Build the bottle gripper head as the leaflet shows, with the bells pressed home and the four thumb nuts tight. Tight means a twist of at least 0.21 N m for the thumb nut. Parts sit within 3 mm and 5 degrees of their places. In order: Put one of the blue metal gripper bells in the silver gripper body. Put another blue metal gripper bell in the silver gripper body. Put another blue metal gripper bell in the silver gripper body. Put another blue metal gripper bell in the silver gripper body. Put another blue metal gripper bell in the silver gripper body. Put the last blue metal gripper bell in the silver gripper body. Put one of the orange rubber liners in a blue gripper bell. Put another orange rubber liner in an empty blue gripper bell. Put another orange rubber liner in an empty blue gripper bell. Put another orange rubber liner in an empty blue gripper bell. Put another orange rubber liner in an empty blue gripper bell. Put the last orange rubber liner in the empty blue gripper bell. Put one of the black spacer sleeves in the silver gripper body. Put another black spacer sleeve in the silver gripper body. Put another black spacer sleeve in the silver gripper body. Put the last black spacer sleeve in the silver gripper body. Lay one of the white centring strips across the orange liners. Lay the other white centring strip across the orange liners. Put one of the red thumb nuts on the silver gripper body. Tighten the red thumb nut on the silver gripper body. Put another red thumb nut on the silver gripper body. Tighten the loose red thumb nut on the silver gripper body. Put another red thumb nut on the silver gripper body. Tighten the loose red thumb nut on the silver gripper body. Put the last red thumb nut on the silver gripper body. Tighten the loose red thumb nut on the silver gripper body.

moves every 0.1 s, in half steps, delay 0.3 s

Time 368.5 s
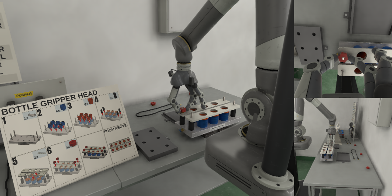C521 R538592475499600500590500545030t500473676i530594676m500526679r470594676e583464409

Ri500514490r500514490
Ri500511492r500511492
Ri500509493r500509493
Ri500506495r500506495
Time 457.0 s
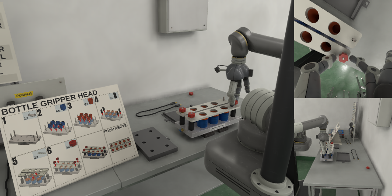C521 R602592490500600500544500590039t500468676i530624657m500530678r470624657e679545433

R502500501502402501500e499480489
R500498500502400501500
R498500499500400500500e497480490
R500500500500404500500
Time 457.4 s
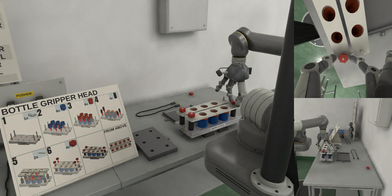C521 R602592490500600499470501595039t500468676i530624657m500530678r470624657e678539430

R500498500500406500500e496484492
R500498500500406500500
R500500500500406500500e495484494
R500500500500406500500
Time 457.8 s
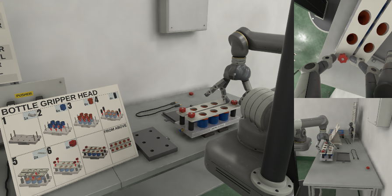C521 R602592490500600500412500548039t500468676i530624657m500530678r470624657e677535427

R500500500500404500500e496488495
R500502500500402500500
R500504500500404500500e499490494
R498502499502412501500
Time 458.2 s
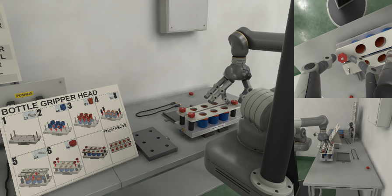C521 R602592490500600500403500477039t500468676i530624657m500530678r470624657e676531426

R498502499500432500500
R500502500501454498500e498496499
R499502502500478500500
R500500500
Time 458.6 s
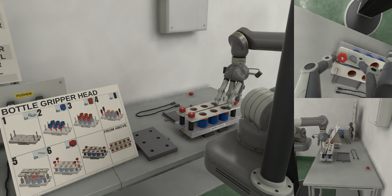C521 R601592490500600500440500420039t500468676i530624657m500530678r470624657e676528425

hold
Rt500505500m500495500
hold
Rt500505500m500495500
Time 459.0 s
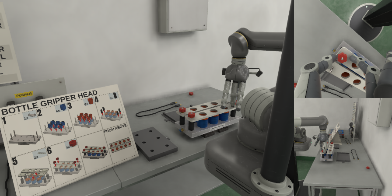C521 R601592490500600500453500412039t500468676i530624657m500530678r470624657e676529425

Rt500499500m500494500
Rt500499500m500495500
Rm500494500
Rt500503499m500497499
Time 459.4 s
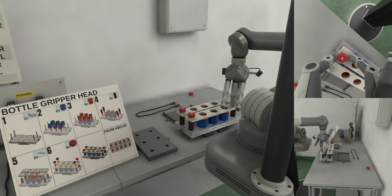C521 R601592490500600500452500412030t500471676i530624657m500525678r470624657e676529425

Rt500508498i500496503m500491497r500496503
Rt500512496i500493506m500485494r500493506
Rt500513496i500492506m500483493r500492506
Rt500513496i500492506m500482493r500492506
Ri500492506r500492506
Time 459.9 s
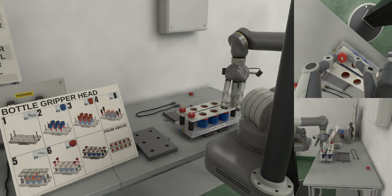C521 R601593490500600500452500412026t500472676i530621660m500521678r470621660e676529425

Ri500492505r500492505
Ri500492505r500492505
Ri500492505r500492505
R500500500500508500500i500492505r500492505
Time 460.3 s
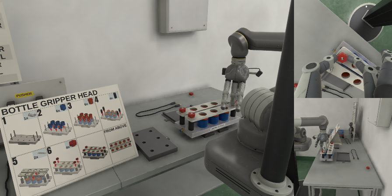C521 R601593490500600500452500412025t500472676i530611667m500521678r470611668e676529425

R500500500500528500500i500492505r500492505
R500500500500554500500i500492504r500493504e505518506
R500500500500578500500e509530512
R500500500500592500500e507524511
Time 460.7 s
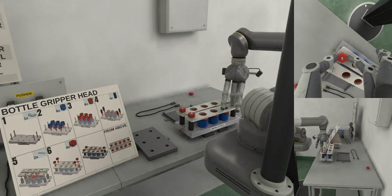C521 R601593490500600500444500417025t500472675i530601673m500521678r470601674e676529425

R500500500501596498500i500498501r500499500e505518509
R500498500500596500500
R500500500500596500500e504518508
R500500500500596500500i500499500r500498501
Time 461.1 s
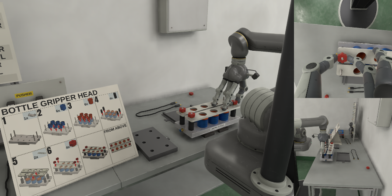C521 R601593490500600500405500469025t500473675i530596676m500521678r470597676e677534428

R501500498500596500500e503522510
R501500498500596500500
R501498498500596500500e503522510
R500498497499596502500
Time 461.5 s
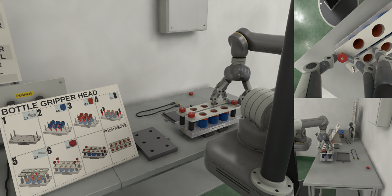C521 R602593490500600500409500541025t500473675i530594676m500521678r470595676e678538429

R500500497499598502500e503526512
R500500497498600499500
R498500499498600499500e501528516
R498498499500600500500
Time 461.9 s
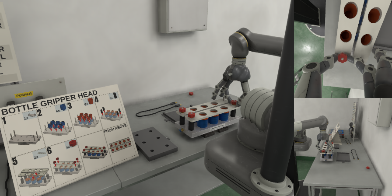C521 R602593490500600500461500592025t500473675i530594676m500521678r470595677e679544431

R500498497500602500500e501532516
R498498499500600500500
R498500499500600500500e498532516
R498500499500604500500
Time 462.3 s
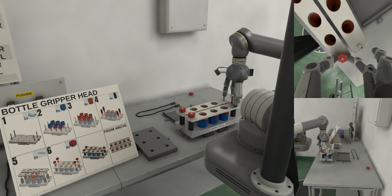C521 R602593490500600500538500593025t500473675i530594676m500522678r470595677e679550434

R500498500500606500500e495536519
R498498499500606500500
R497498500500606500500
R497498500500606500500e493534522
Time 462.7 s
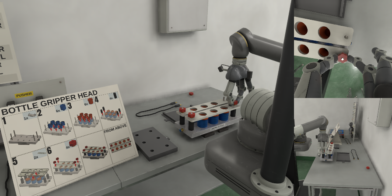C521 R602593490500600500592500538025t500473675i530594676m500521678r470595677e679558437

R498498499500606500500
R500498500500606500500
R500498500500602500500
R499498502500582500500
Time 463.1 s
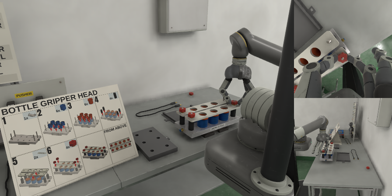C521 R602593490500600500591501459025t500473675i530594676m500522678r470595677e677565441

R497498500500558500500e498502506
R500498500500532500500
R500498500
hold
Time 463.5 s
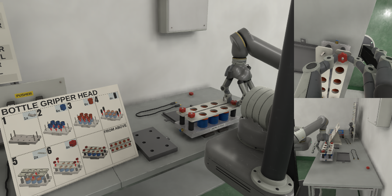C521 R602593490500600500549501413025t500473675i530594676m500522678r470595677e676569443

R500498500
hold
hold
hold
R500496500
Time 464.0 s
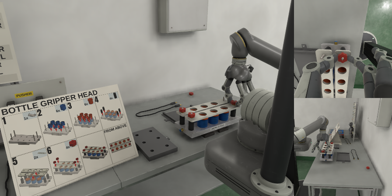C521 R602593490500600500545500411025t500473676i530594676m500522678r470594677e676569443

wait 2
Rt500508498m500486495
Rt500503499m500495498
Rt500499500m500501500
Rt500498500m500502500
Rt500497500m500503500
Rt500496500m500504500
Rt500495500i500514493m500506500r500515492
Rt500498500i500517491r500519490
Ri500517490r500518489
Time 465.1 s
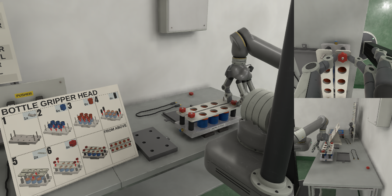C521 R602592490500600500545501411031t500470676i530594676m500525678r470594677e676569443

Ri500516489r500513491
R500500500500496500500i500513490r500510492
R500500500500478500500i500510492r500509492e503480492
R499498502500456500500e509458482
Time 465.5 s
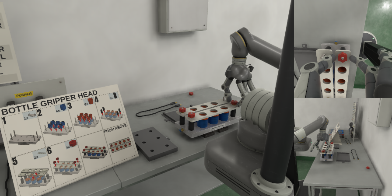C521 R602592490500600500545501411039t500467676i530612667m500530678r470613666e676569443

R499498502500430500500
R497500500500410500500r500503497
R498498499500400500500
R500494500500398500500r500503497
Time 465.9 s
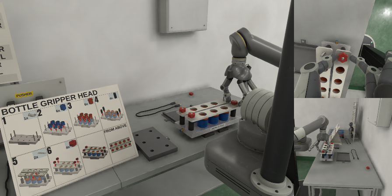C521 R602592490500600500565500424040t500467676i530624658m500530678r470619662e678561440

R501496498500400500500r500503497e503468480
R501498498499402502500r500503497e502482484
R500498500499406502500e501488488
R502498501502414501500r500505496
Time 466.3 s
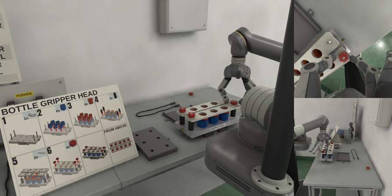C521 R602592490501600500600499491040t500467676i530624657m500530678r470617663e679552436

R500502500500412500500r500506495e503478487
R501500498500404500500
R500500500499400502500r500505496e501474486
R501500498500400500500r500505496
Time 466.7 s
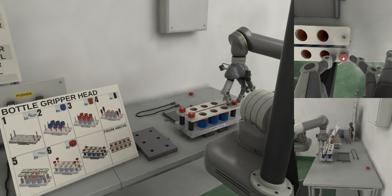C521 R602592490500600500582500558040t500467676i530624657m500530678r470617664e679548434

R501500498500402500500r500505496e498476486
R500500500500404500500r500503497
R500498503500404500500e497480490
R500498500500404500500
